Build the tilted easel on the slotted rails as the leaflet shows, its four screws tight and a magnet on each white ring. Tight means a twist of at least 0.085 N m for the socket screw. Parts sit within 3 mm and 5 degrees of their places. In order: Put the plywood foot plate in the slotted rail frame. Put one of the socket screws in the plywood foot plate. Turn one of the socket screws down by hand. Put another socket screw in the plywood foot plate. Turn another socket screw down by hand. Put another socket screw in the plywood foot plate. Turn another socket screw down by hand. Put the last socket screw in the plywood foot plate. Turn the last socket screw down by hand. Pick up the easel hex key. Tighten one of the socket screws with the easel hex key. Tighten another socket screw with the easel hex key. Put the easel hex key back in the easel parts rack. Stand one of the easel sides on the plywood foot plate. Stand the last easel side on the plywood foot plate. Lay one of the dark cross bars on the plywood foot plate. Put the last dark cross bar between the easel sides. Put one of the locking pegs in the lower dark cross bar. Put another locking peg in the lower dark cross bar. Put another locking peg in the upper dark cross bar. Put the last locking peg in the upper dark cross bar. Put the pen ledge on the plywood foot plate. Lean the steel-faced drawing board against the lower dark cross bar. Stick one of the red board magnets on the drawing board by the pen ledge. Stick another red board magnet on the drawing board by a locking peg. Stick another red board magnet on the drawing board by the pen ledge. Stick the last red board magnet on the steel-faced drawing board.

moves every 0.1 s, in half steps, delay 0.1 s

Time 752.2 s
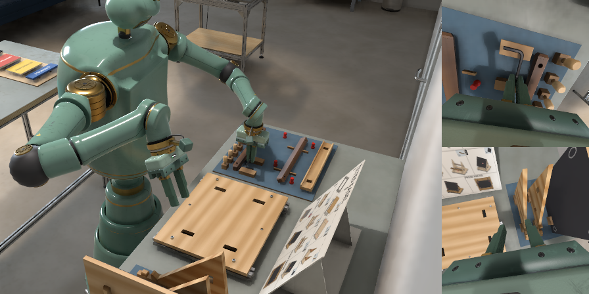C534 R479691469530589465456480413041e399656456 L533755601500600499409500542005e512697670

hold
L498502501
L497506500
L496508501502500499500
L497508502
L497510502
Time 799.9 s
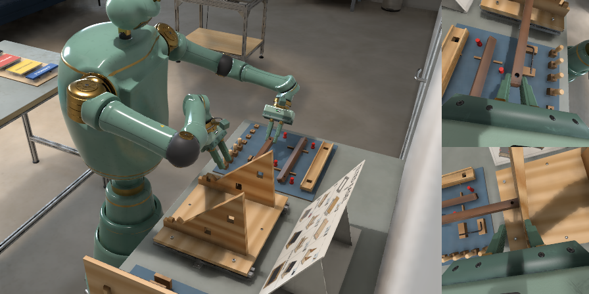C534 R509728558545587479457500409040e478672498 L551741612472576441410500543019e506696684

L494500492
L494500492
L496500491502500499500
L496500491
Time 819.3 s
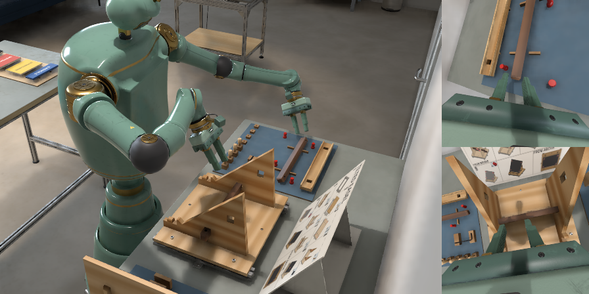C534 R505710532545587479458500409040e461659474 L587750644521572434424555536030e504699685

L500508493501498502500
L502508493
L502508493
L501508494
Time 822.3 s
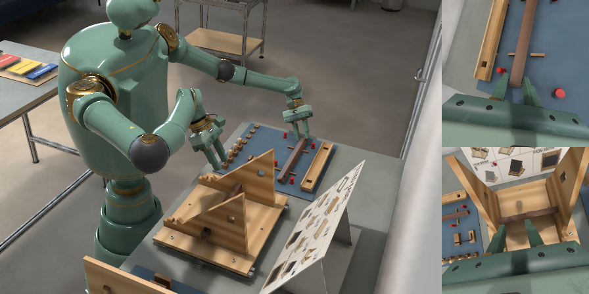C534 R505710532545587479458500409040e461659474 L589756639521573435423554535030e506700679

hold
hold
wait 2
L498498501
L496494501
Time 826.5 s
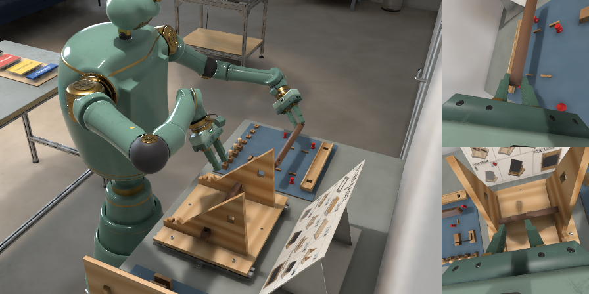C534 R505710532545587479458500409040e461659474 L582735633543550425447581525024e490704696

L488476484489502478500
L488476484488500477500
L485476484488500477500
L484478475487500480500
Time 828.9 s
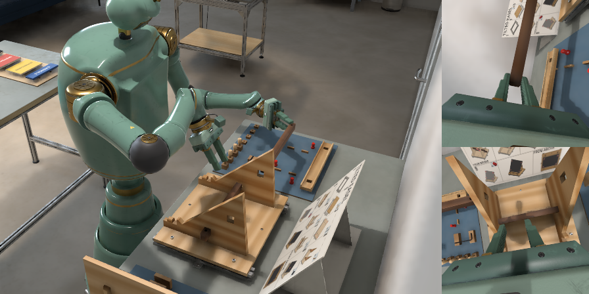C534 R505710532545587479458500409040e461659474 L569721607557500418500600500024e469728676

L494498489
L494496489
L496496491
L494498489
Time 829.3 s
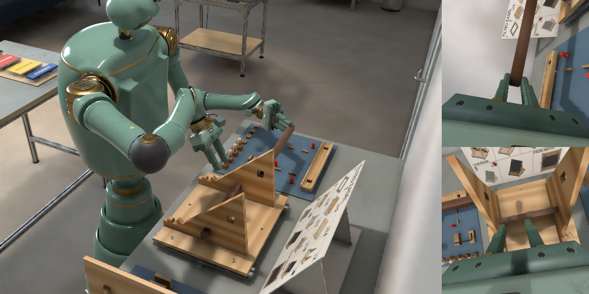C534 R505710532545587479458500409040e461659474 L568721605557500418500600499024e468728676

L494498489
L496498491
L496498491
L496498491
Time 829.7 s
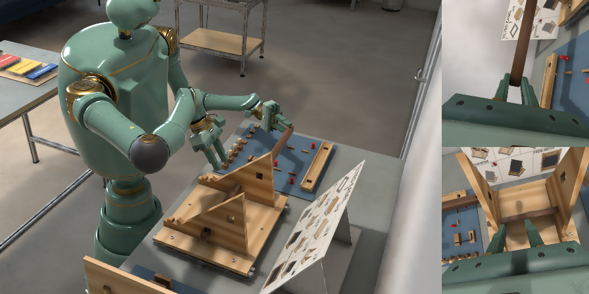C534 R505710532545587479458500409040e461659474 L567721603557500418500600499024e468728675

L496498491
L496498491
L493500490
L493500490
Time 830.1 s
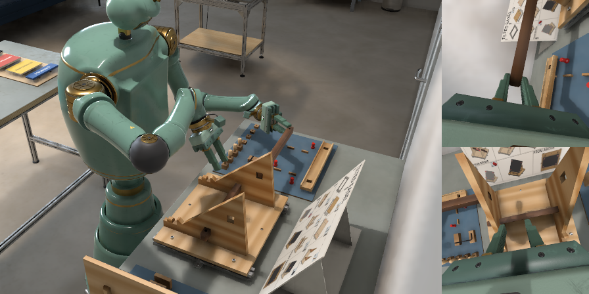C534 R505710532545587479458500409040e461659474 L566721601557500418500600499024e468729674

L495500494
hold
L498500497
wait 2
L496498495
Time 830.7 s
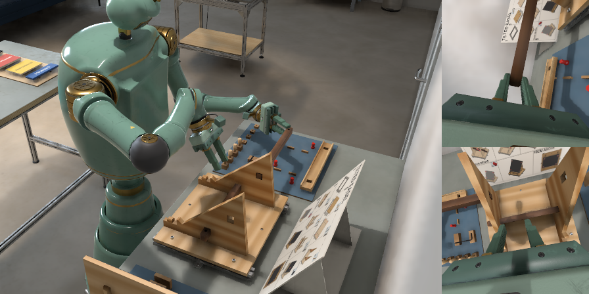C534 R505710532545587479458500409040e461659474 L565721600557499418500600499024e467729674

L496498491
L493500488
L494500485
L492500483
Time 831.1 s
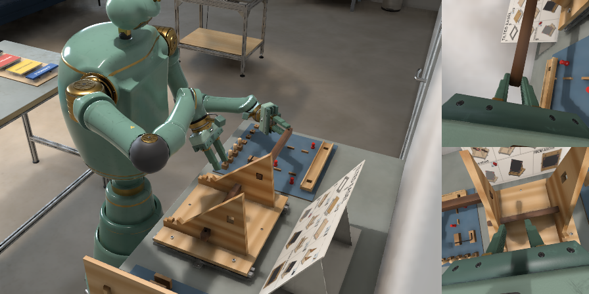C534 R505710532545587479458500409040e461659474 L565721599558499418500600499024e467729674

L500498500
hold
hold
hold
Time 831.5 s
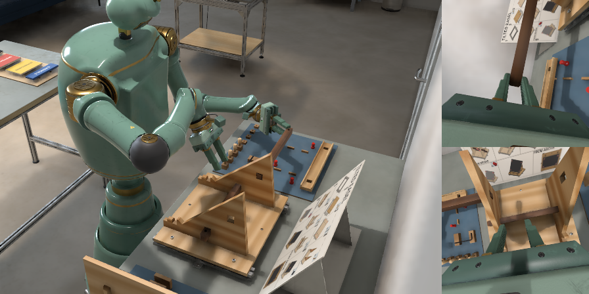C534 R505710532545587479458500409040e461659474 L565721599557499418500600499024e467729674

hold
hold
L498500497
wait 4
R508494504501500502505
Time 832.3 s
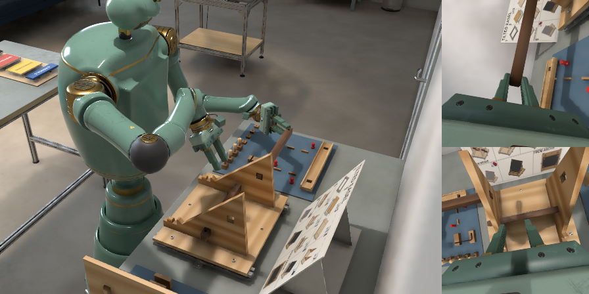C534 R505710532545587479458500409040e461659474 L565721599557499418500600499024e467729674

R518486507502500506500 L499500498
R527480510504500509497 L501500502
R534476512506500511500 L502500503
R538476514506500511500 L501500504
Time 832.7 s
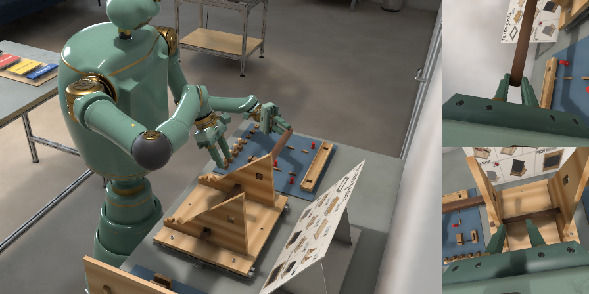C534 R509707533542589480458500409042e463657475 L565721600557499418500600499024e467729674

R538476514506500511500 L501500504
R538476514506500511500 L501498504
R537478513506500511500 L502498506
R540486513
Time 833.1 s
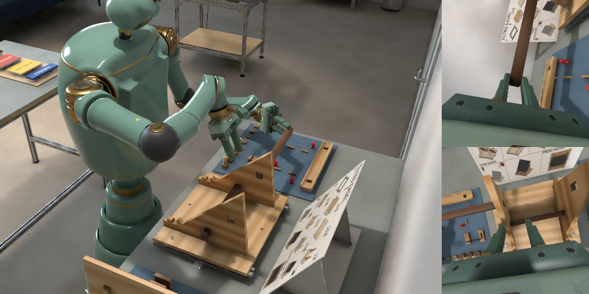C534 R517702536534593484457500409042e467654480 L566721600557499418500600499024e468729674

R544490515501500502500 L501498504
R545494514 L501498504
R542496513 L502500506
R533498511 L501500504
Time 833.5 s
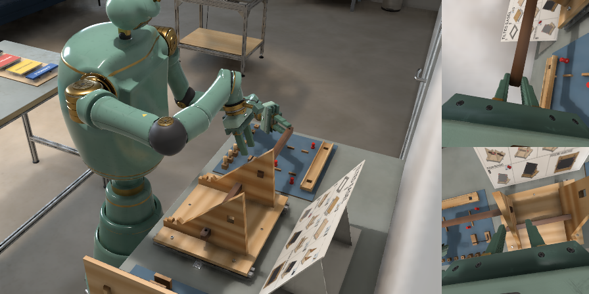C534 R526700539530594485457500410042e472653485 L566721601557500418500600499024e468729674

R523498508 L500498503
hold
hold
hold
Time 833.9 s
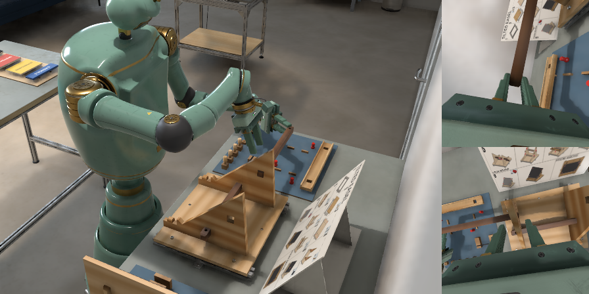C534 R532700541531594485457500409042e474654489 L566721602557500418500600499024e468729675

R500500500
hold
hold
R498498501
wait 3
R503506498500500500488
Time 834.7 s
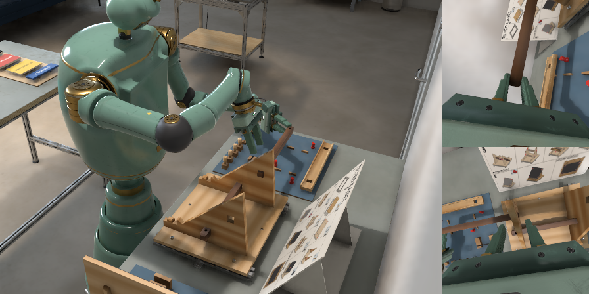C534 R532700541531594485458500409042e474654489 L566721602557500418500600499024e468729675

R511514494e501520502
R515520494
R517522492
R518524491
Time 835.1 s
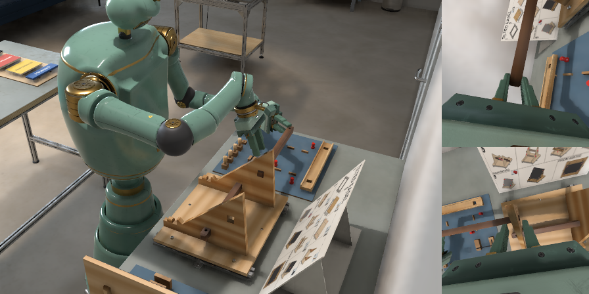C534 R534703540531594485457500409030e475657489 L566721602557500418500600499024e468728674

R520524493
R520524493500500500500
R518522491
R512516493
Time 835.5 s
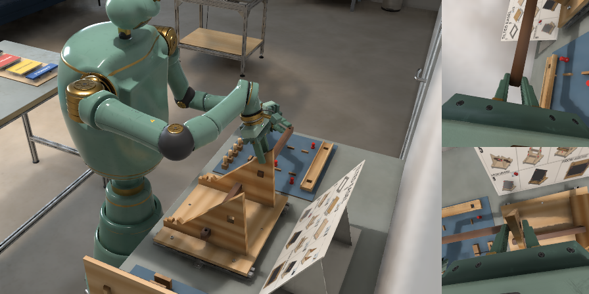C534 R538708538530594485457500410030e475661490 L566721602557500418500600499024e468728674

R508510497
R504504499
hold
hold
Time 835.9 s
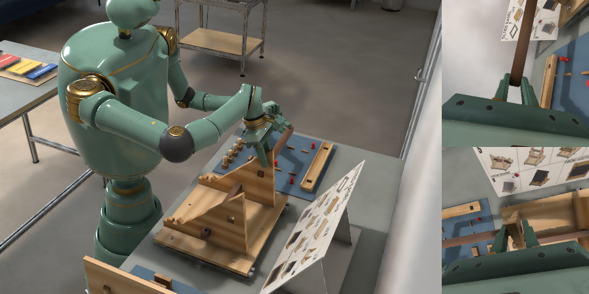C534 R541711537531594485457500409030e476663491 L566721602557500418500600499024e468728674

hold
R497498500500500500470
hold
hold
hold
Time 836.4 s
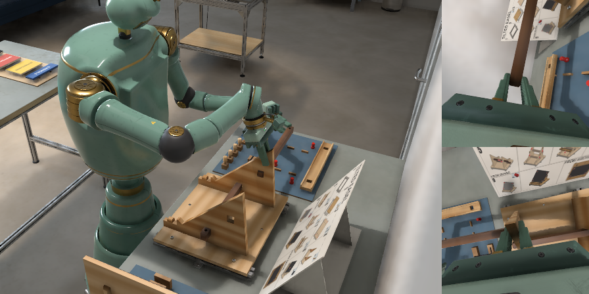C534 R540711537531594485458500409015e476663491 L566721602557500418500600499024e468728674

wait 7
R500500500
R500504500
R500506500
R500508500
hold
hold
hold
hold
R500506500
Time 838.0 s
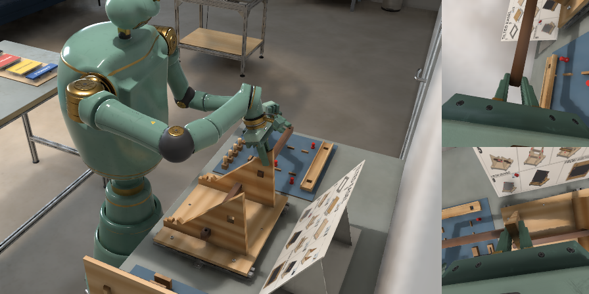C534 R540711537531594485457500409015e476663491 L566721602557500418500600499024e468728674

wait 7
L499498498
L496498495
L496500491
L494500489
L494498489
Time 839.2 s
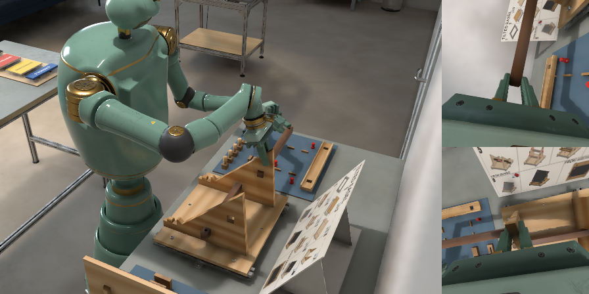C534 R540711537531594485457500409015e476663491 L566721601557500418500600499024e467729674

L494498489
L494500489
L494500489497502500500
L494500489
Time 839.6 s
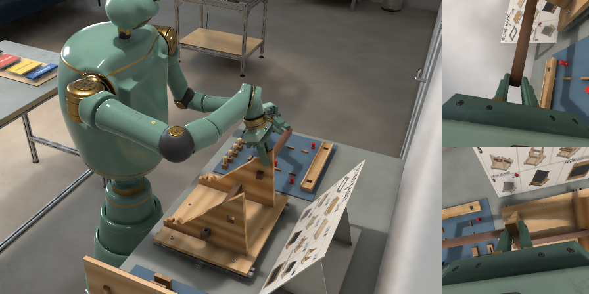C534 R540711537531594485457500409015e476663491 L565721599557500418500600499024e467729673

L494498489
L494498489
L493498488
L493498488
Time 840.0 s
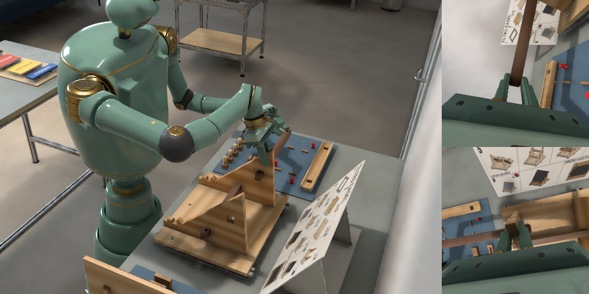C534 R540711537531594485457500409015e476663491 L564721597557499418500600499024e467730672

L494498489
L494498489
L494498489
L494498489
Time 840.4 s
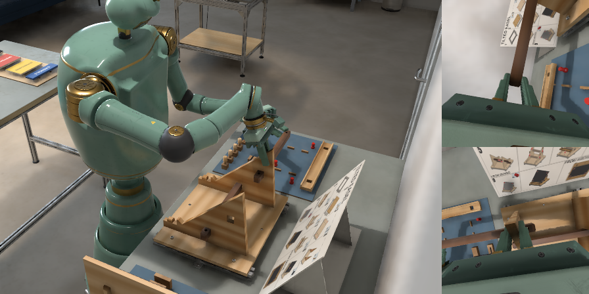C534 R540711537531594485457500409015e476663491 L562721594557499418500600499024e466730671

L494498489
L494500489
L494500489
L494500489
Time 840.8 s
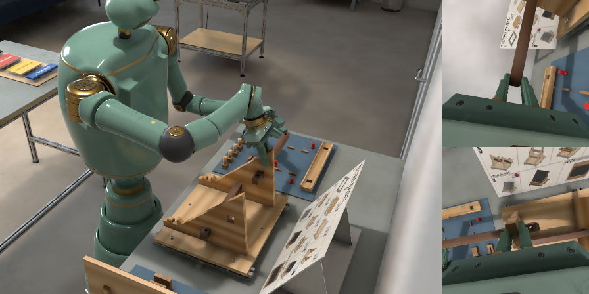C534 R540711537531594485457500409015e476663491 L561721592557499418500600499024e466730670

L494500489
L494500489
L497498490
L496498488
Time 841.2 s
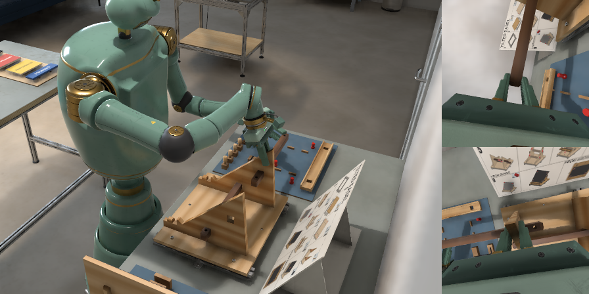C534 R540711537531594485457500409015e476663491 L560721590557499418500600499024e465731669

L494498489
L494498489
L494498489
L494498489
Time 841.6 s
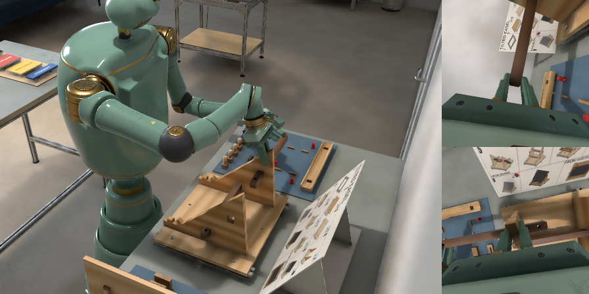C534 R540711537531594485457500409015e476663491 L559721588556499417500600499024e465731668

L494500489
L494500489
L496498491
L494498489
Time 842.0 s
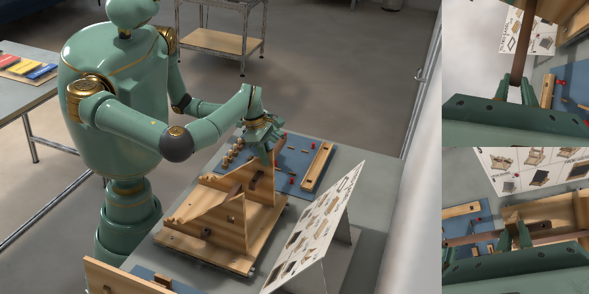C534 R540711537531594485457500409015e476663491 L558721585556499417500600499024e465732667

L494498489
L494500489
L494500489
L494498489
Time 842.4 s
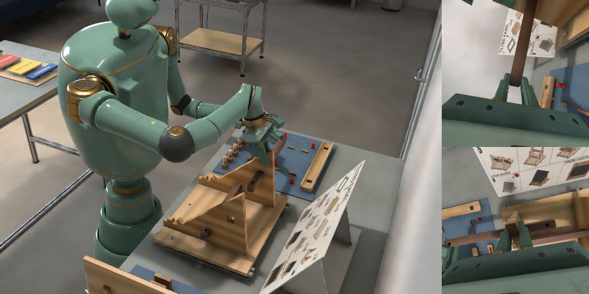C534 R540711537531594485457500409015e476663491 L557721583556499417500600499024e464732665

L494498489
L494498489
L494498489
L494498489
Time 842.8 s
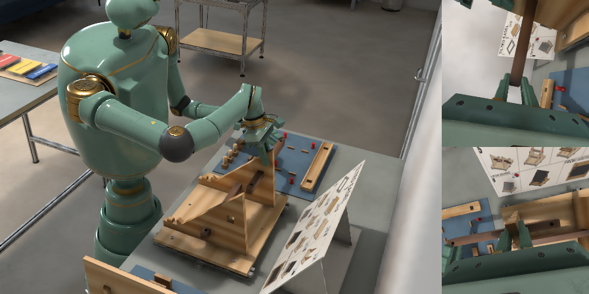C534 R540711537531594485457500409015e476663491 L556721581556499417500600499024e464732664

L494500489
L494500489
L494498489
L493498488
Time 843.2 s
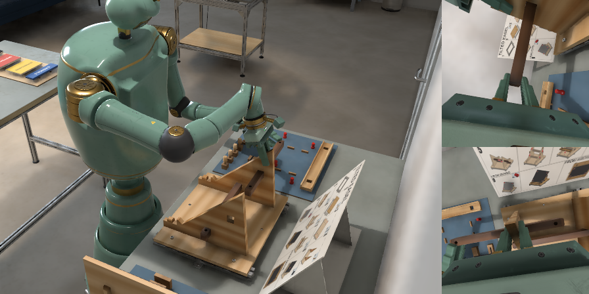C534 R540711537531594485457500409015e476663491 L555721579556499417500600499024e463733662

L493498488
L494498489
L496498491
L494498489
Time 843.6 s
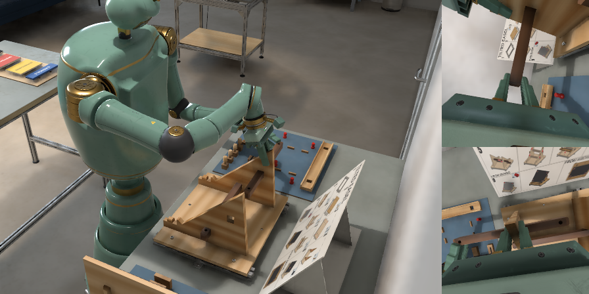C534 R540711537531594485457500409015e476663491 L554721576557499418500600499024e462733660

L494498489
L494498489
L494498489
L494498489
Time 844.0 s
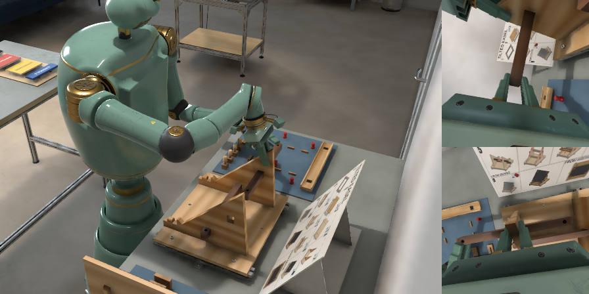C534 R540711537531594485458500409015e476663491 L553721574556499417501600499024e462734659

L494498489
L494498489
L494498489
L494500489
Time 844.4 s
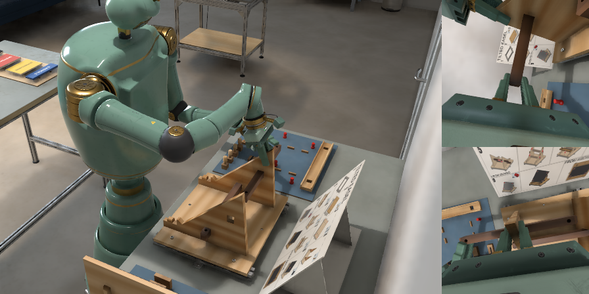C534 R540711537531594485458500409015e476663491 L552721572556499417501600499024e461734657

L494500489
L496500488
L496498488
L494498489
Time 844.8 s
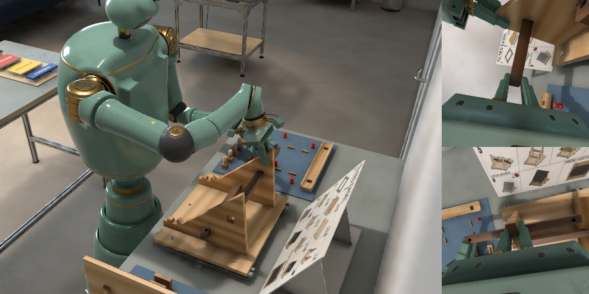C534 R540711537531594485458500409015e476663491 L551721570556499417500600499024e460734655

L494498489
L494498489
L494498489
L494498489498500501500
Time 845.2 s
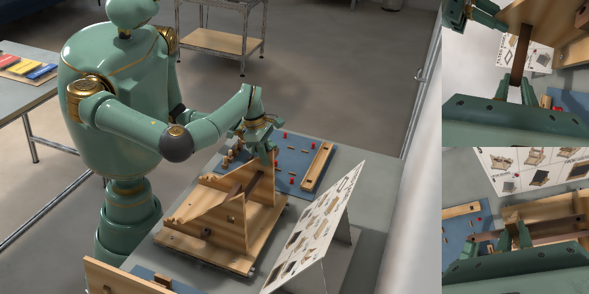C534 R540711537531594485458500409015e476663491 L550721567556499417500600499024e459735653

L494498489
L496498491
L496498491
L494498489
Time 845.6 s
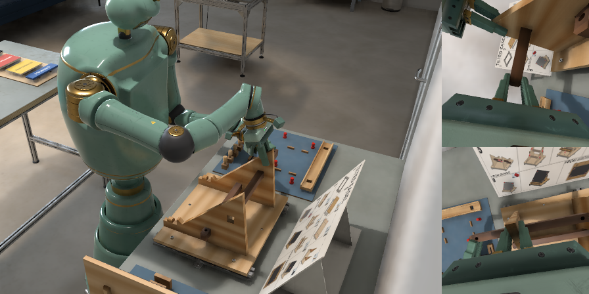C534 R540711537531594485458500409015e476663491 L549721565556499417500600499024e458735651

L494498489
L494498489e491504482
L496498488
L496498488
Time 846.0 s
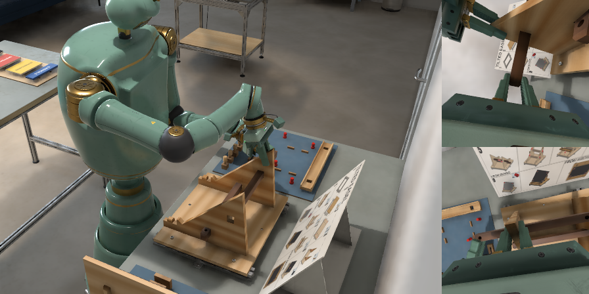C534 R540711537531594485458500409015e476663491 L548721563556499417500600499024e457735648

L494498489
L494498489
L494498489
L494498489
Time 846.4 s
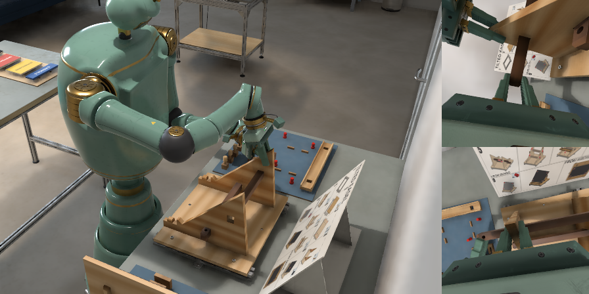C534 R540711537531594485458500409015e476663491 L547721561556499417500600499024e456736645

L494498489
L496498491
L496498491
L494498489
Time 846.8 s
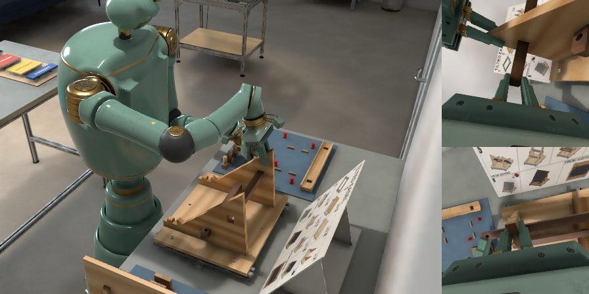C534 R540711537531594485458500409015e476663491 L546721558556499417500600499024e455736644

L494498489
L497498492
L498498497
hold
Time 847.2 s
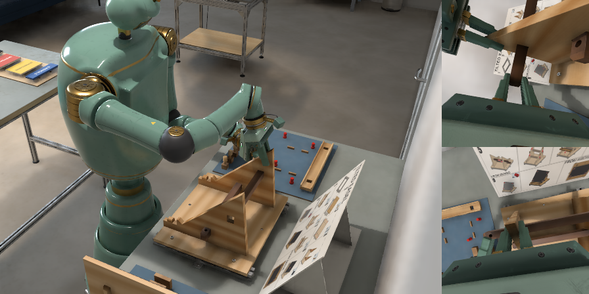C534 R540711537531594485458500409015e476663491 L545721556556499417500600499024e454736642

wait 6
L499498498
L498498497498498501500
L496498495
L495498494
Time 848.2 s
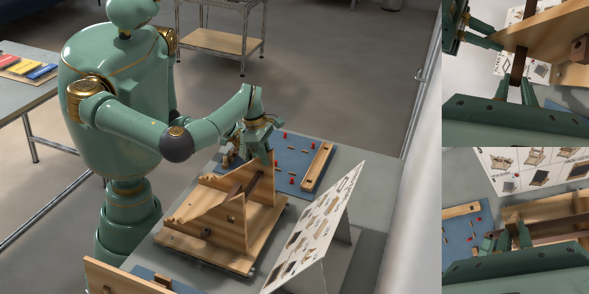C534 R540711537531594485458500409015e476663491 L544721556557499418500600499024e454736641

L495498494
L495498494
L497498492
R500500500 L501498502
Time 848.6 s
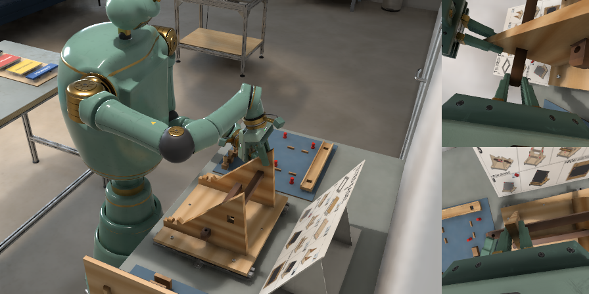C534 R540711537531594485458500409015e476663491 L544721555557500418500600499024e453735639

hold
hold
hold
hold
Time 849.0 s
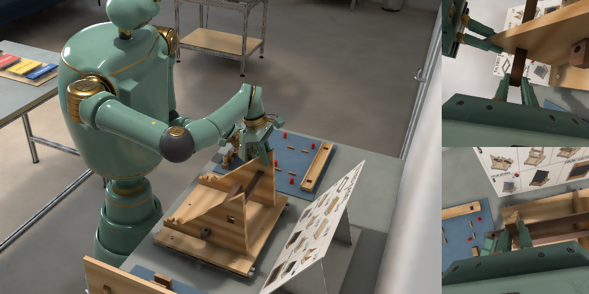C534 R541711537531594485458499409015e476663491 L544721555557499418500600499024e453736640

hold
L497498500
L498498497
L495498494
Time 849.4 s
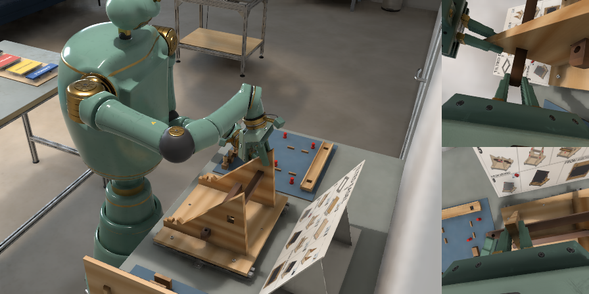C534 R541711537531594485458500409015e476663491 L544721555557499418500600499024e453736640

L495498494
L495498494
L495498494
L495498494
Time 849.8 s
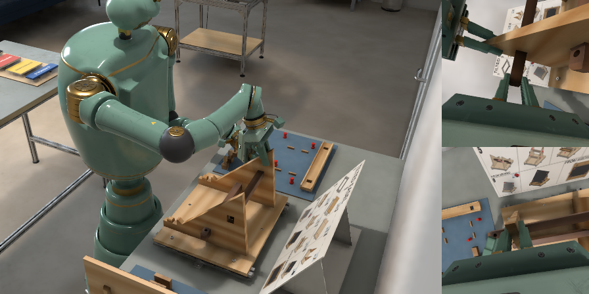C534 R541711537531594485458500409015e476663491 L543721554557499418500600499024e452735639

L495498494
L495498494e505500506
L495498494
L495500494e506500508
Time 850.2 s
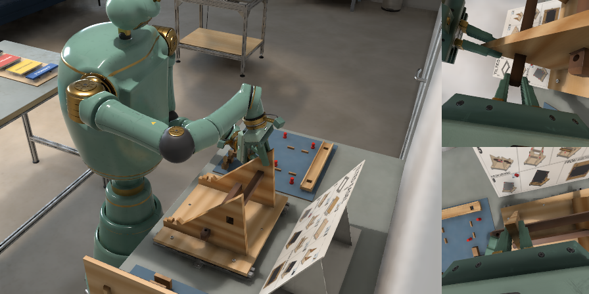C534 R541711537531594485458500409015e476663491 L542721552557499418500600499024e452735638

L494500492
hold
L496498498
hold
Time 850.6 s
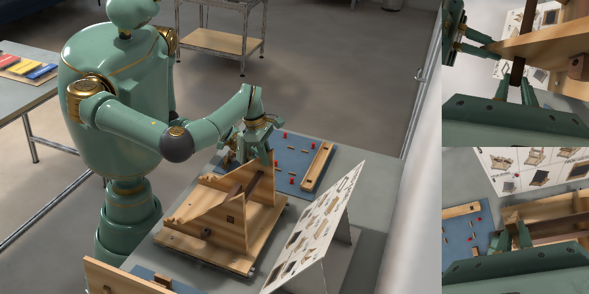C534 R541711537531594485457500409015e476663491 L542721551557499418500600499024e453735639

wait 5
L499500498
L498500497
L496500495
L496498495
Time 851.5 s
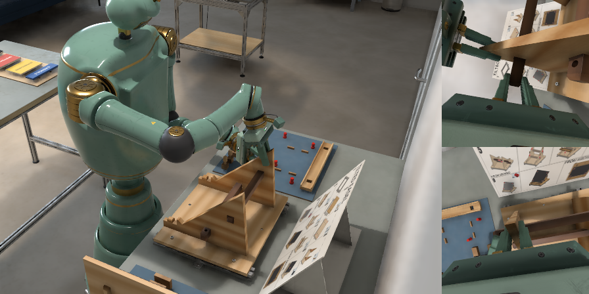C534 R541711537531594485457500409015e476663491 L542721550557499418500600499024e453735639

L496498495
L496498495
L497500492e505502504
L497498492
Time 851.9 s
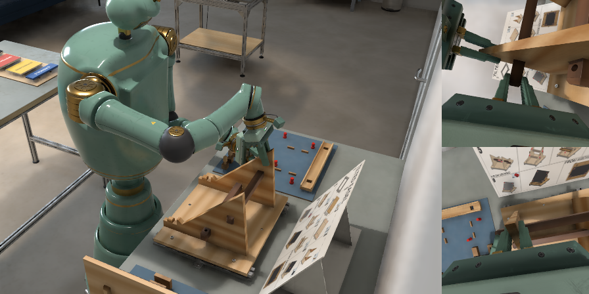C534 R541711537531594485457500409015e476663491 L541721549557499418500600499024e452735637

L497498492e506500505
L495498494
L495498494
L495498494
